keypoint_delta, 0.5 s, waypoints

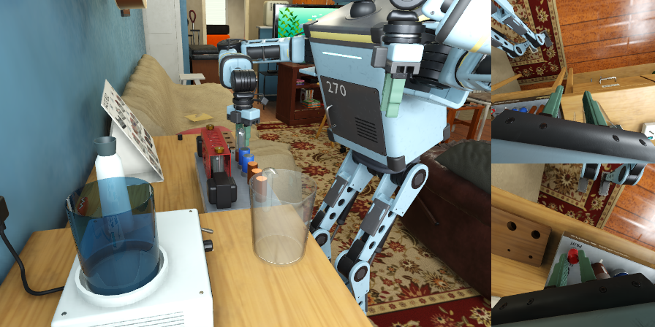R -5 400 1095, 1 100 0, 73 0 -69, 21. L 283 163 648, 0 100 0, -15 0 -99, 38. Base. Camera 496, 0 40 92, 100 -1 0

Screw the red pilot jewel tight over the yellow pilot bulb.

R499499499538500505460500494 L500500500 B500500500
